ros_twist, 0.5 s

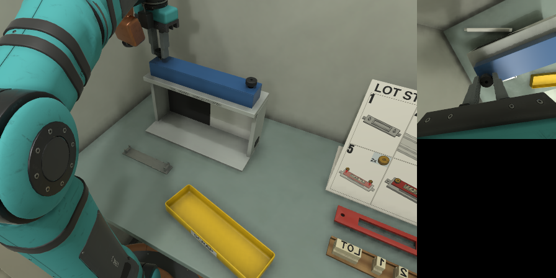R 526 106 257, 0 0 -100, -29 -96 0, 27. Camera -112 -262 627, 68 24 -69, 34 -94 2

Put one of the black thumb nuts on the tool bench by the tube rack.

twist: {linear: {x: 0.000, y: 0.001, z: 0.020}, angular: {x: 0.00, y: 0.00, z: 0.00}}
gripper: {position: 0.017}
